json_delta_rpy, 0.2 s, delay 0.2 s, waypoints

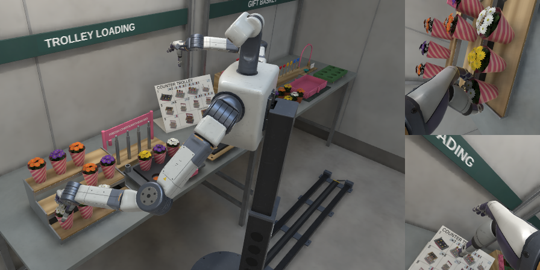R 579 -480 485, 37 -21 -91, 78 -45 43, 96, tips 15 -12 123, 21 106 124, 4 106 125, -13 107 122, -28 104 102. L 620 439 110, 35 23 -91, -56 83 0, 62, tips 16 -8 125, 24 -85 126, 6 -86 125, -10 -40 63, -21 -39 57. Base. Camera -211 1174 1132, 29 -80 -53, -93 -37 6

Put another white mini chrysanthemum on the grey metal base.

{"right": {"position": {"x": -0.2, "y": -0.2, "z": -0.4}, "rotation": {"roll": 0.1, "pitch": 0.4, "yaw": 0.3}}, "left": {"position": {"x": 0.1, "y": 0.0, "z": 8.0}, "rotation": {"roll": 0.5, "pitch": -0.1, "yaw": -0.7}, "grip": 0.49, "thumb": {"thumb_x": 0.0, "thumb_y": -13.5, "thumb_z": -1.2}, "index": {"index_x": -0.7, "index_y": 7.5, "index_z": 0.0}, "middle": {"middle_x": 0.0, "middle_y": 8.6, "middle_z": -0.9}, "ring": {"ring_x": 0.1, "ring_y": 0.1, "ring_z": -4.4}, "little": {"little_x": 0.2, "little_y": 0.0, "little_z": -3.2}}, "base": {"forward": -0.1, "left": 0.0, "turn_left": 0.0}}
